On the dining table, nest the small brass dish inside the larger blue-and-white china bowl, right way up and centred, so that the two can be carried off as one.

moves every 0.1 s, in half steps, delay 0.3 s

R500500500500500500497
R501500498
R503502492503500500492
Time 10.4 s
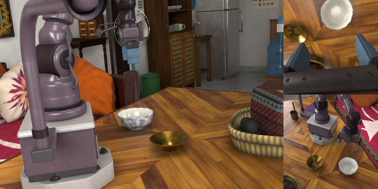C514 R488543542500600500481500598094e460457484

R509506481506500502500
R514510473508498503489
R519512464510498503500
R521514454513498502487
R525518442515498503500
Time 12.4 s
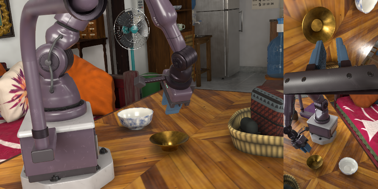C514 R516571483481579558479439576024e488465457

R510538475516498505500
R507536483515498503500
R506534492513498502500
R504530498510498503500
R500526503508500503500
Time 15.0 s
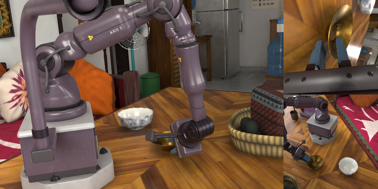C514 R518598483473555580483416552024e513498442

hold
hold
hold
hold
hold
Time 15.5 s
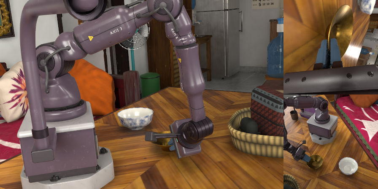C514 R518599484473555580483416552005e513499442

R500494500
R500490500
R500480500
R499472502
R498464506
R497458510
R493454517
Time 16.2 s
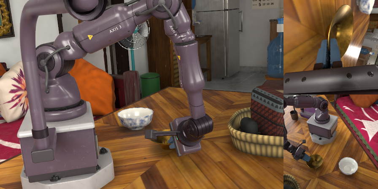C514 R518596484474555579483416552005e512497442

R488452523502500501500
R485454531
R483456537
R479458546
R475462551
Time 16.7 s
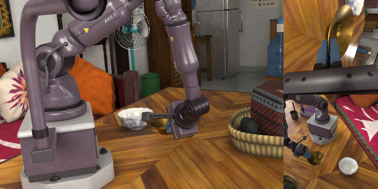C514 R516585487474555579483416552005e507486445

R472468559
R472474566
R468482571
R467488572
R465492571e497496535
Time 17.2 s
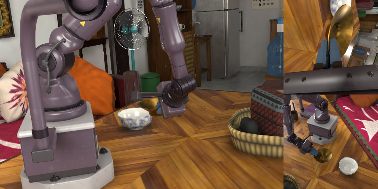C514 R509574500473555579483416552005e501476451

R466498567
R468504564
R472510559
R477516552
R481520543
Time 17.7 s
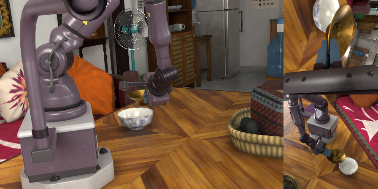C514 R500572520474555579483416552005e499474459

R484520535
R487522528
R489520522
R491518516
R496518509
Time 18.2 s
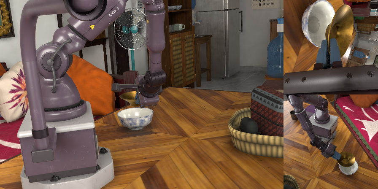C514 R494576533473555579483416552005e504480466

R498516506
R500510503
R500506500
hold
hold
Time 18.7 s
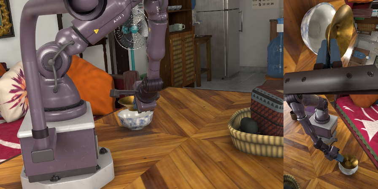C514 R492582537473554580483416552005e507486470

hold
R500502500500500500500
R502506501498500499500
R500510503496500499500
R496514505496500499500
R496516505496500499500
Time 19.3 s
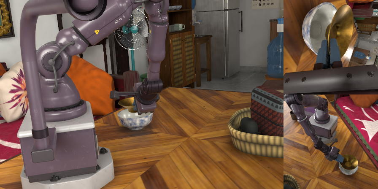C514 R492583537474555579483416552005e508487470

R498518506494500498500
R498518506494500498500
R499514504494500498500
R499510504
R500506503498500499500
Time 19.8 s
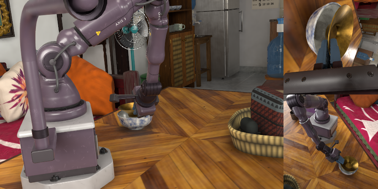C514 R491587539474559576482420557005e508489473

hold
R500500500
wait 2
R500500500500500500514
R500500500500500500511
hold
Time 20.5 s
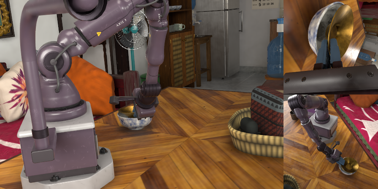C514 R491589540475562574481421559005e509490475

hold
R500500500492500497500
R500502500480500493500
R500504497471500492500
R500504497467500491500
